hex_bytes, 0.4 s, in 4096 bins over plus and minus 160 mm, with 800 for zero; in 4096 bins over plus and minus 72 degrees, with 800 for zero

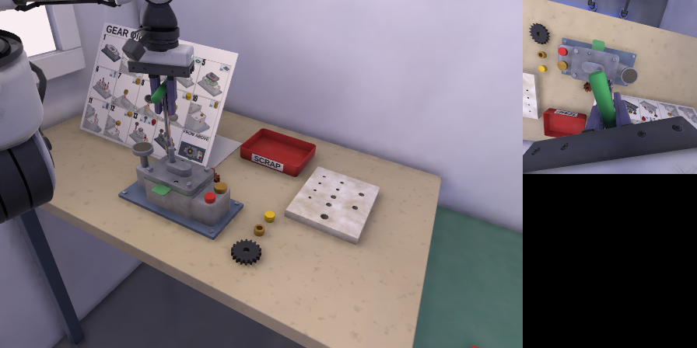R -169 314 651, -1 100 -2, -100 -1 5, 16. Base. Camera 517, 4 58 81, 100 -7 0

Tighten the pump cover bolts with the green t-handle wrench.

86277373180080082BFFF800800800
